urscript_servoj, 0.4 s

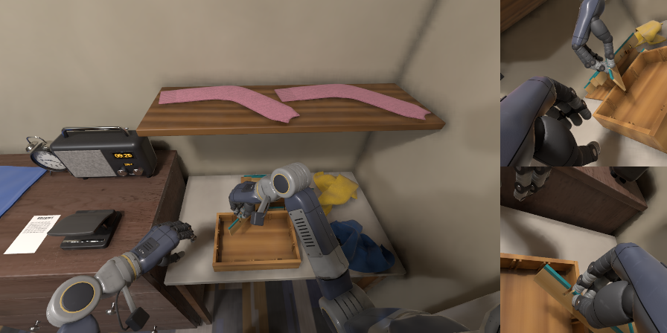R joints -2 27 -20 99 30 -90 -27, 462 -1 932, 1 2 -100, 53 85 2, 0, tips 16 42 123, 21 55 126, 3 53 125, -13 51 122, -27 51 109. L joints 9 -20 15 128 60 -72 -59, 369 152 937, 37 -29 -88, -70 54 -47, 29, tips 15 -25 124, 21 -69 125, 4 -69 125, -12 -70 122, -28 -72 109. Torso joints 609. Base. Head -3 44. Camera 114 -4 1473, 71 -4 -70, -5 -100 0
servoj([-0.0283, 0.4633, -0.3417, 1.7342, 0.5243, -1.5791, -0.4653]) # right
rq_move(255) # right
set_thumb([0.016, 0.042, 0.123]) # right
set_index([0.021, 0.055, 0.126]) # right
set_middle([0.003, 0.053, 0.125]) # right
set_ring([-0.013, 0.051, 0.122]) # right
set_little([-0.027, 0.051, 0.109]) # right
servoj([0.1570, -0.3568, 0.2578, 2.2327, 1.0552, -1.2511, -1.0338]) # left
rq_move(178) # left
set_thumb([0.015, -0.025, 0.124]) # left
set_index([0.021, -0.069, 0.125]) # left
set_middle([0.004, -0.069, 0.125]) # left
set_ring([-0.012, -0.070, 0.122]) # left
set_little([-0.028, -0.072, 0.109]) # left
set_torso([0.609])
set_base([0.000, 0.000, 0.0000])
set_head([-0.0539, 0.7741])

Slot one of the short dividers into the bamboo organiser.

servoj([-0.0376, 0.4809, -0.3728, 1.6880, 0.6380, -1.6252, -0.6439]) # right
rq_move(254) # right
set_thumb([0.017, 0.076, 0.103]) # right
set_index([0.019, 0.029, 0.112]) # right
set_middle([0.005, 0.041, 0.119]) # right
set_ring([-0.012, 0.047, 0.121]) # right
set_little([-0.028, 0.051, 0.109]) # right
rq_move(177) # left
set_base([0.000, 0.000, 0.0002])
